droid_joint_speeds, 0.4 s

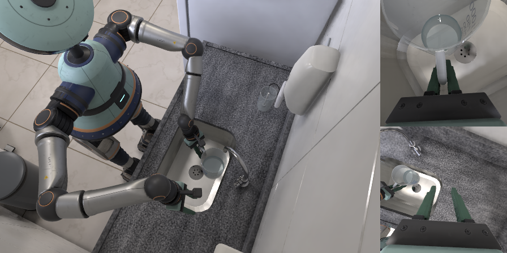R joints 111 50 -102 86 -84 74 21, 567 -273 340, 36 10 -93, 26 -97 -1, 40. L joints 86 7 -125 85 -123 43 76, 492 -11 46, 39 -18 -90, -42 -91 0, 12. Torso joints 357. Camera 657 -397 1282, -20 36 -91, 92 40 -4

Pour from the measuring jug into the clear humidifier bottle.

[0.00, 0.00, 0.00, 0.00, 0.00, 0.01, 0.00, 0.50, 0.27, 0.07, 0.13, 0.39, 0.12, 0.24, 0.09, 1.00, -0.002]
